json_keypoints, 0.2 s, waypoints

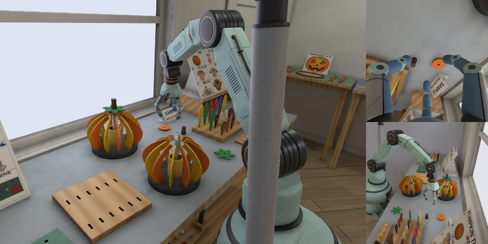R 510 -261 123, 5 -13 -99, 99 -12 6, 74, tips 0 -45 147, 39 22 147, -39 22 147. Base. Camera -176 614 564, 53 -75 -40, -80 -60 8
{"arm": {"points": [504.5, -245.2, 241.6, 463.5, -255.0, 119.8, 556.4, -266.5, 125.6], "thumb": [0.0, -44.8, 146.6], "index": [39.1, 22.3, 146.6], "middle": [-39.1, 22.1, 146.8]}, "base": [0.0, 0.0, 0.000]}

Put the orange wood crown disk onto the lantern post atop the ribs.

{"arm": {"points": [540.4, -271.7, 218.2, 502.0, -259.5, 95.9, 584.4, -303.8, 101.4], "index": [39.2, 22.3, 146.5], "middle": [-39.2, 22.1, 146.7]}}
